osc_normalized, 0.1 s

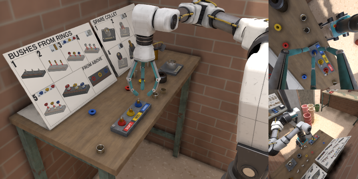R 441 -21 77, 1 0 -100, -59 81 0, 39, tips 0 -26 200, 22 13 200, -23 13 199. Base. Camera 15 610 573, 50 -68 -54, -80 -60 0

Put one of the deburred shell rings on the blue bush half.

[-0.005, -0.084, -0.005, 0.002, -0.002, 0.017, 0.55, 0.000, 0.000, 0.000, 0.000, 0.000, 0.000, 0.000, 0.000, 0.000, 0.000, 0.000, 0.000]
